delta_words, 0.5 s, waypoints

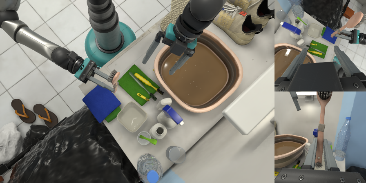R -83 719 183, 86 -5 -50, -50 0 -87, 17. L 69 602 218, -36 88 -30, -91 -28 29, 80. Camera 963, 0 98 22, 100 0 0

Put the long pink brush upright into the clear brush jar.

R right 0 close 17 L left 94 up 89 near 21 tipnear 12 cw 11 tipright 6
